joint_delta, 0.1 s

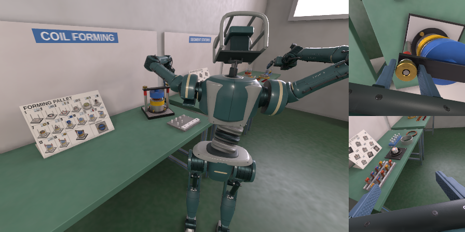R joints 33 138 -4 133 -78 34 48, 403 -321 445, 89 0 -47, 1 -100 0, 110. L joints -45 123 41 74 -65 87 -138, 490 460 245, 1 -2 -100, -58 82 -2, 43. Torso joints 365. Base. Camera -817 103 599, 88 20 -43, 23 -97 2

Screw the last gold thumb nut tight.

R500500501500500500500500 L517510468501519485770500 B500500500
